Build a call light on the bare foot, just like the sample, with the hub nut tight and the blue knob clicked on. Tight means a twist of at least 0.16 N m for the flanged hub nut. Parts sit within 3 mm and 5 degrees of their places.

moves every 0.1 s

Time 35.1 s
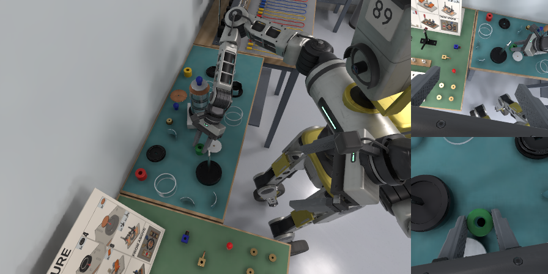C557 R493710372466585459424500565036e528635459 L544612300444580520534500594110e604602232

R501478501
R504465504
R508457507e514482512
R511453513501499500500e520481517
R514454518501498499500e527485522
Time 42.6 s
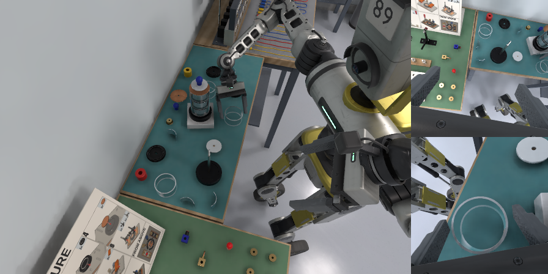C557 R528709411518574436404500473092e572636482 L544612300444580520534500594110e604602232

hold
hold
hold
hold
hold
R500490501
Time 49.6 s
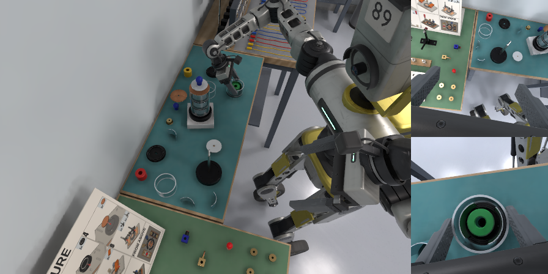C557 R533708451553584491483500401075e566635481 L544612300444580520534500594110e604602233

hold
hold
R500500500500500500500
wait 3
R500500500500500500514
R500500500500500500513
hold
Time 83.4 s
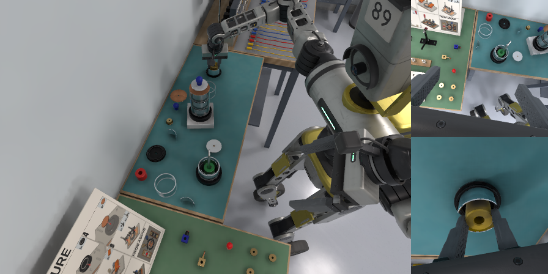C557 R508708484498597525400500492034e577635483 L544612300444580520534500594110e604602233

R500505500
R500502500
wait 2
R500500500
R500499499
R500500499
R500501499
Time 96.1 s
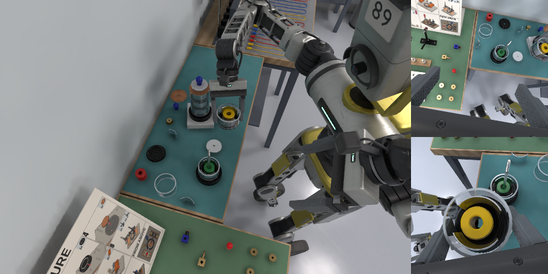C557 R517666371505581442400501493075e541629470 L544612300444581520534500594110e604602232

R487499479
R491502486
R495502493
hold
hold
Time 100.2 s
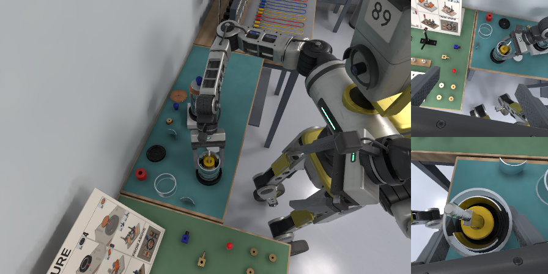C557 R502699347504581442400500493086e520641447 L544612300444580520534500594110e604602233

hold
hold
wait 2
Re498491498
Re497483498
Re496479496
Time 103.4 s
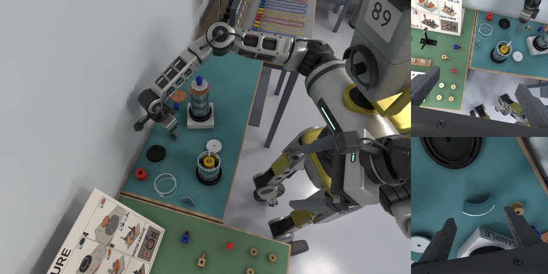C557 R466704390517597517427500569070e510625421 L544612300444580520534500594110e604602233

hold
hold
R500509499500501500500
R499517499500502500500
R499519499
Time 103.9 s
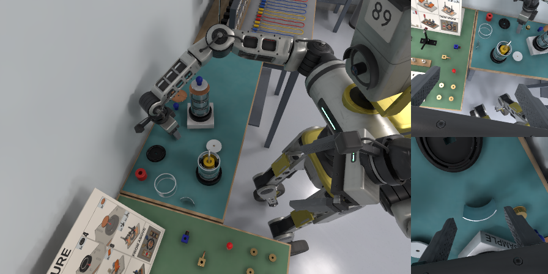C557 R466708389517597517428500570070e510627420 L544612300444580520534500594110e604602233

R499516499500501500500
R500510500
hold
hold
R500499500500500500470
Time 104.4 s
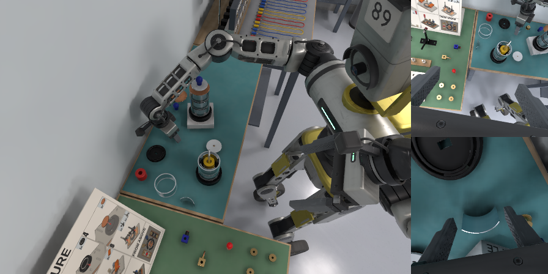C557 R466712389517597517429500570070e509630419 L544612300444580520534500594110e604602233

hold
hold
hold
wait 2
R500491499500498500500
R498481498500494500500
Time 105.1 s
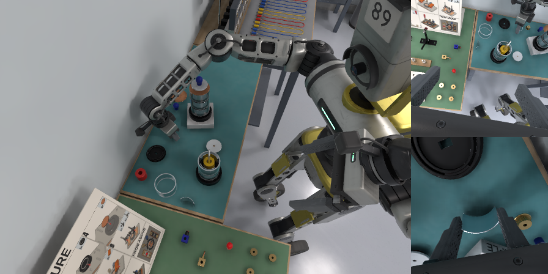C557 R466712389517597517429500570050e509629419 L544612300444580520534500594110e604602233

R495479496500484500500
R493484495500475500500
R491489493500471500500
R489490491500470500500
R488492490500469500500
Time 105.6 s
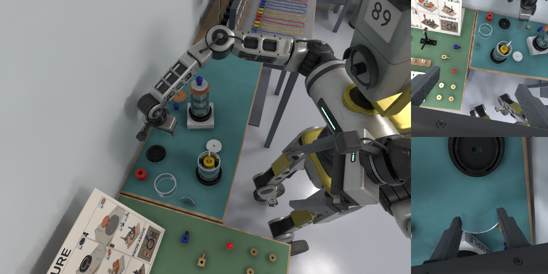C557 R461702386508597523405500532050e509625417 L544612300444581520534500594110e604602233

R487493490500469500500
R486495489500469500500
R487497488500469500500
R487499488500469501500e500497493
R487500487500469501500
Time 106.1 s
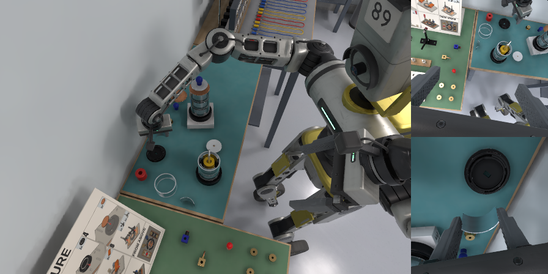C557 R455700380495597524402500479050e509624412 L544612300444580520534500594110e604602233

R487501488500469500500
R487505488500469500500
R489509489500470500500
R490512489500474500500
R493516493500483500500
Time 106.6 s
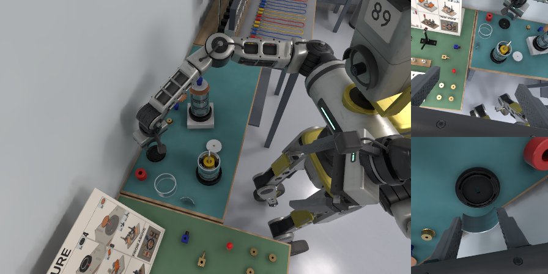C557 R448703373482597517432500427050e509627410 L544612300444580520534500594110e604602233

R497518497500492500500
R499512499
hold
hold
R501500500500500500500
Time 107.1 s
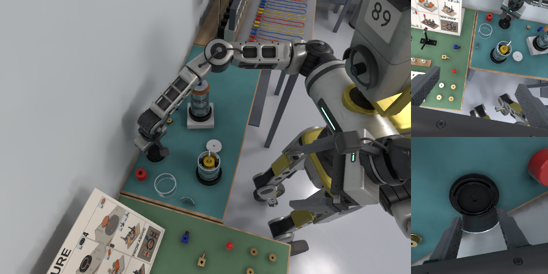C557 R447708372481597515437500422050e508631409 L544612300444580520534500594110e604602233

hold
hold
R500502501
R500505502
R500507502
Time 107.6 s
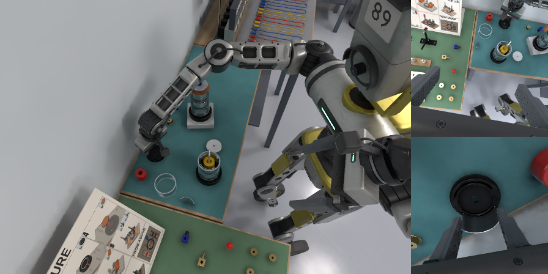C557 R447709373481597515437500422050e508631409 L544612300444580520534500594110e604602233

R500506501
hold
hold
hold
R499502500500500500515
R499502500500500500514
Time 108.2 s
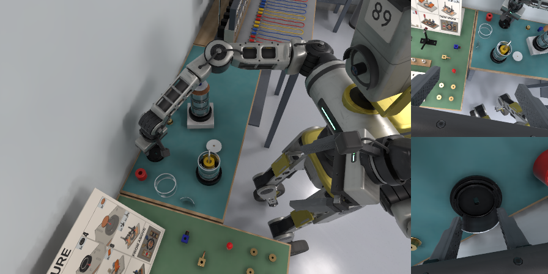C557 R447710373481597515437500422055e508632409 L544612300444580520534500594110e604602233

hold
hold
hold
R500499500
hold
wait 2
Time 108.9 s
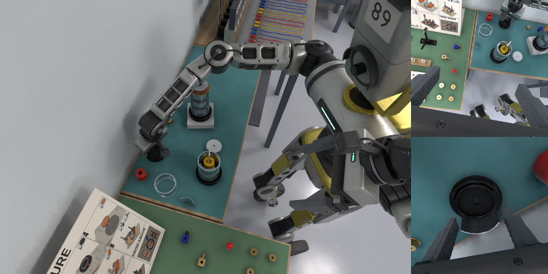C557 R447711373481597515437500422064e508632409 L544612300444580520534500594110e604602233

R500490500
R501480498
R506474491499503499500
R512474483498507497500
R520480473494515494500
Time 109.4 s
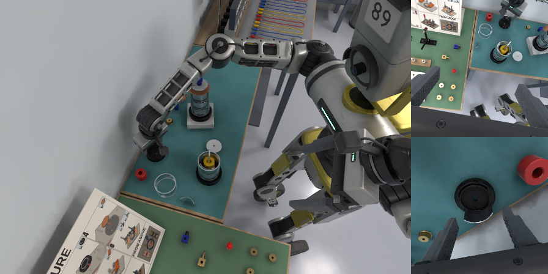C557 R451699368485598514432500427064e509626409 L544612300444580520534500594110e604602233

R526487466491523492505
R527492463489526492500
R526495462488527493500e500497492
R526498462487527493500
R525499462487527495500
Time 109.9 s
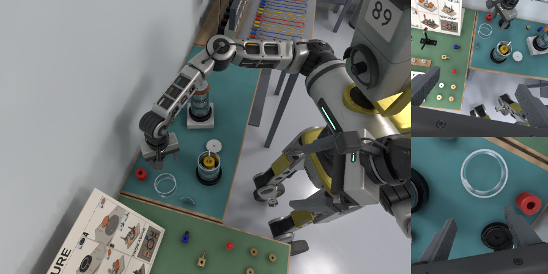C557 R466696347501600495405500469069e509625405 L544612300444580520534500594110e604602233

R525500462486527497500
R524500461485527498500
R522501461485528499500
R521503461486527500500
R521507462488523502500e501493491
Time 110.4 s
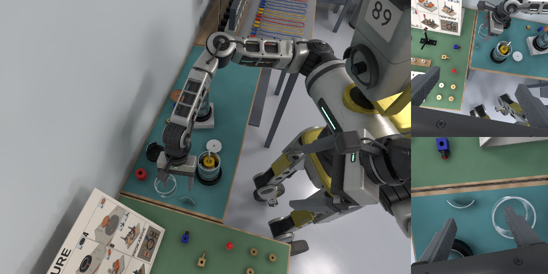C557 R477697328496596472401500514069e509624406 L544612300444581520534500594110e604602232

R520512464491518502500e502494484
R514517477494511501500
R506518490
R502512498
hold
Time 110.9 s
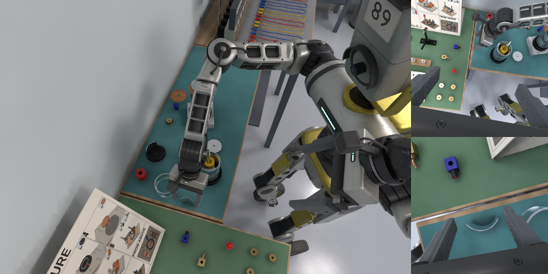C557 R483704318488593464405500532069e509624401 L544612300444581520534500594110e604602233

hold
R499507503500501500500
R499515504
R499518503
R500515500
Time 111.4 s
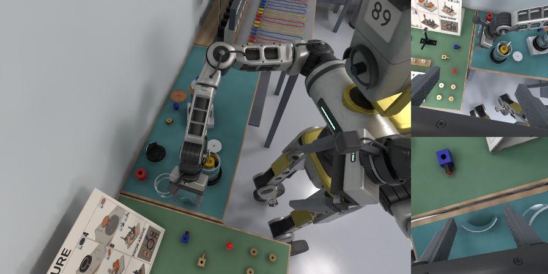C557 R483710319488593464405500532069e509627401 L544612300444581520534500594110e604602233

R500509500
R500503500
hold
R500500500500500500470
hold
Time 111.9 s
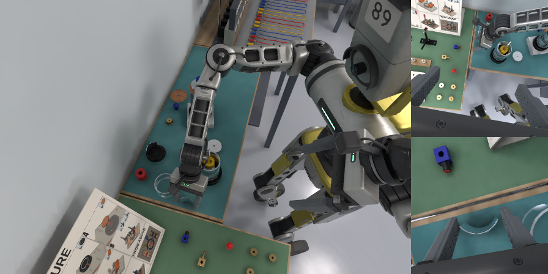C557 R483712319488593464405500532061e509628400 L544612300444580520534500594110e604602233

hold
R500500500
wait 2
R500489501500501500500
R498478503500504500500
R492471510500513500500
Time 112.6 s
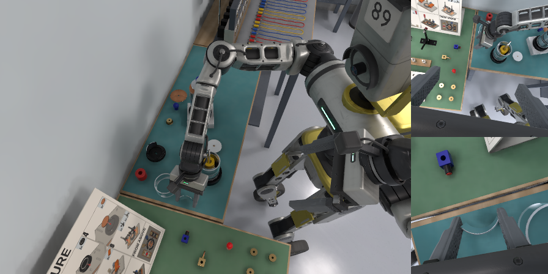C557 R483707319487593465406500535050e509625401 L544612300444580520534500594110e604602233

R488470518500523500500
R484475524500529500500e505470507
R482484527501532500500e506474504
R482491527501532500500e505482503
R482494527500532500500e502493508
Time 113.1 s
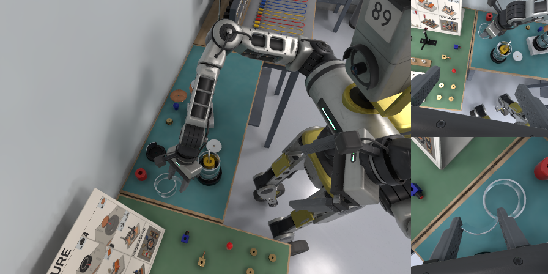C557 R474696332471593476436500577050e512612405 L544612300444580520534500594110e604602233

R482496528500533500500e500499507
R482498529500533500500e499503507
R482499530500532500500e498506506
R483501530500532500500e499504503
R484503529500533500500e499503498
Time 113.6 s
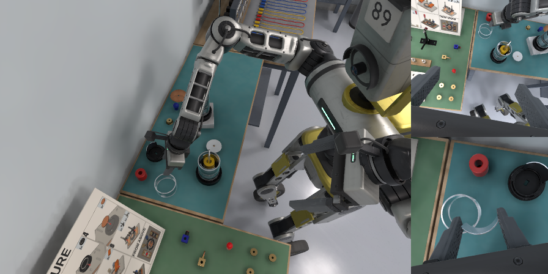C557 R464695348462593497492500600050e511613409 L544612300444580520534500594110e604602233

R485505528500532500500e498507499
R485507529500532500500e496514501
R485509530500532500500
R484516530500530500500
R484522528500525500500
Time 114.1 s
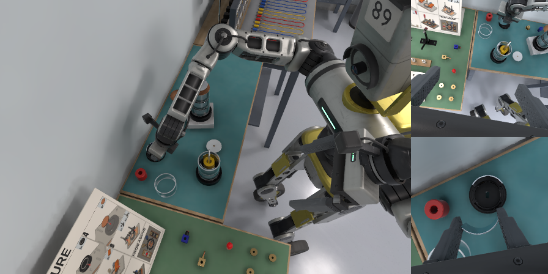C557 R456700364468593518550501586050e510619409 L544612300444580520534500594110e604602233

R489523518500515500500e497522499
R495520508e497520500
R498512502500501500500e499511500
Re500503500
hold
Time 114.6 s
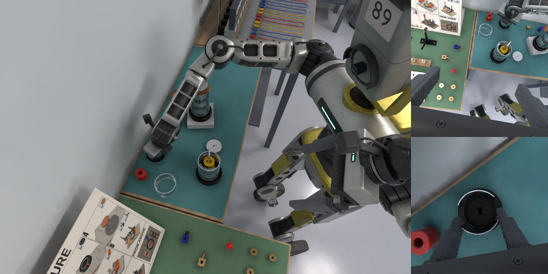C557 R452708369471593523562500579050e509627408 L544612300444580520534500594110e604602233

hold
hold
hold
R502502499
R503504499
R502506499
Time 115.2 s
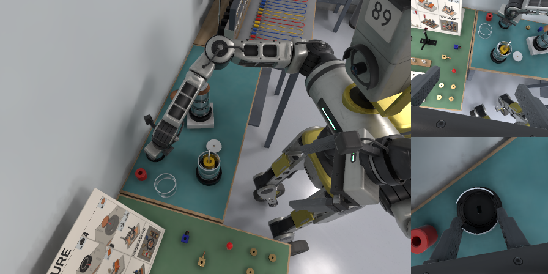C557 R453709368471593523562500579050e509627408 L544612300444580520534500594110e604602233

R501506499
hold
R500501500
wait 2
R500501500500500500515
R500501500500500500514
